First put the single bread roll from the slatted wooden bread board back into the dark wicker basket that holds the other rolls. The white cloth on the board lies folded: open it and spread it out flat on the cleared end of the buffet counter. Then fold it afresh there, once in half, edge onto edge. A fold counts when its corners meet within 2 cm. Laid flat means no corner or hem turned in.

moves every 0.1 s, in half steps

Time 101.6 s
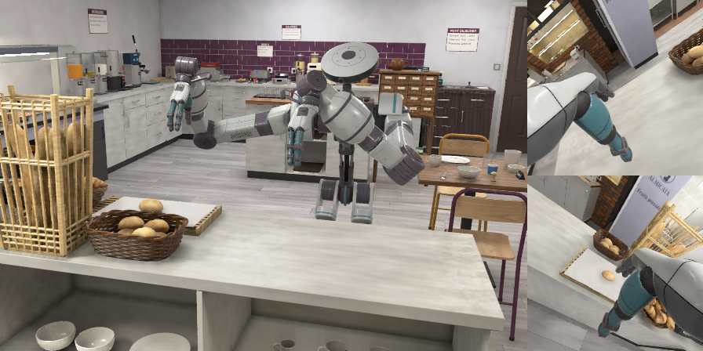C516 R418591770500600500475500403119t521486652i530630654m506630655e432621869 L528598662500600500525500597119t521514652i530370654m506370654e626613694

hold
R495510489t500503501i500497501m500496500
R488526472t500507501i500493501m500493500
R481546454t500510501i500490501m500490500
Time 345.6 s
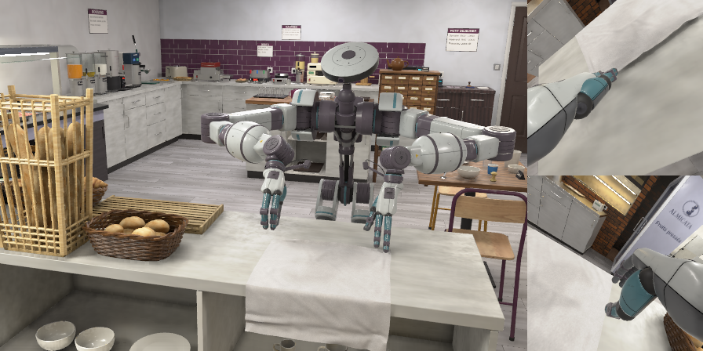C516 R508642627495598480475479406050t521523653i530593655m506593655e453593758 L605663668508595530524469592035t573372592i538323620m507311626e717597713

R524506600531500491500e476480528
R526508599532500493500e480484526 Lm499504505
R528512598532500493500e482488523
R528514598532500493500e484490522
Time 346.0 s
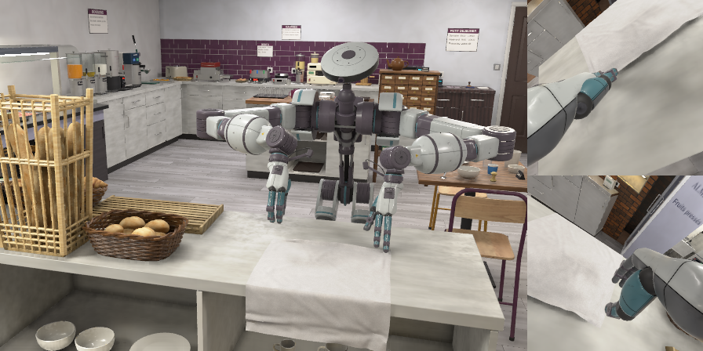C516 R513643647500600497474497403050t521523653i530593655m506593655e448590765 L605663668508595530524469592035t573372592i538323620m506311627e717597713

R526518599532500493500e484494522 Lm499504504
R527512596529500492500e486492521
R527516596529500492500e486498521
R525514593528500493500e486498521
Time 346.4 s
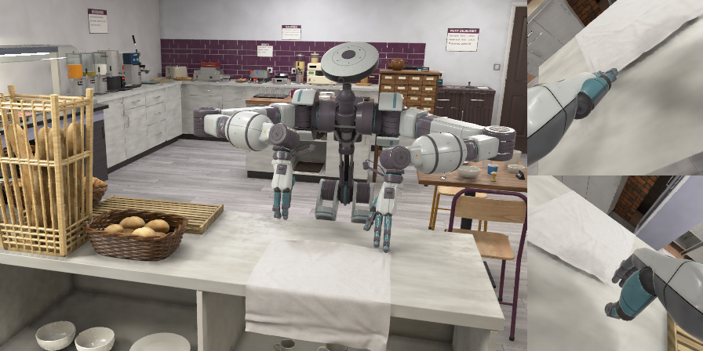C516 R520647672506598520475521405050t521523653i530593655m506593655e444589770 L605663668508595530524469592035t573372592i538323620m506311626e717597713

R523514585526500494500e489500517 Lm500504504
R520512566521500494500e494502510
R514508545516500496500
R506504520
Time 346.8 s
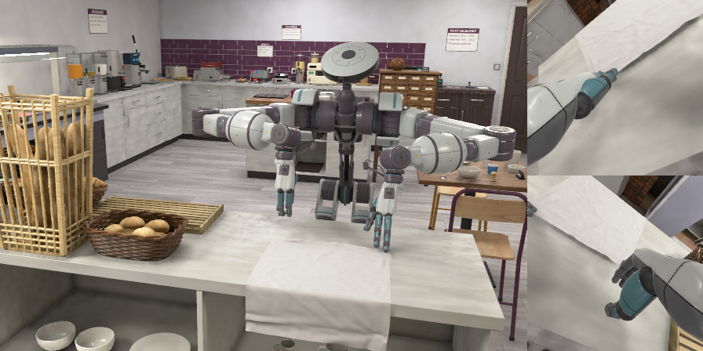C516 R523649686509594532476533409050t521523653i530593655m506593655e442589773 L605663668508595530524469592035t573372592i538323620m506311626e717597713

R502500504 Lm499503504
R501500497502500499500
hold
hold
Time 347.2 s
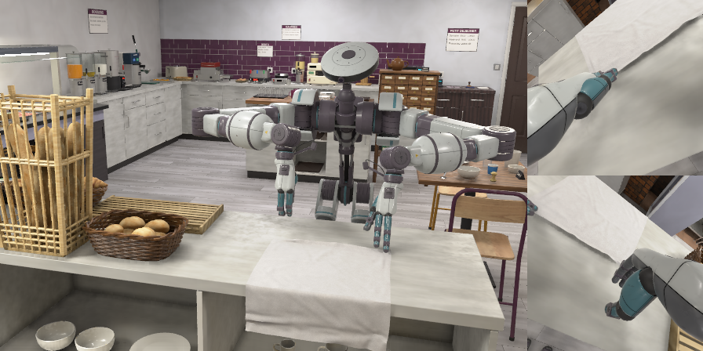C516 R524649686509594533476534409050t521523653i530593655m506593655e442589773 L605663668508595530524469592035t573372592i538323620m506310626e717597713

Rt501501500i500501500
Rt522510501i501514500m499507502
Rt553535490i503544493m499532503
Rt564561470i506570476m500559496 Lm500503503
Rt543578450i506565468m501575479
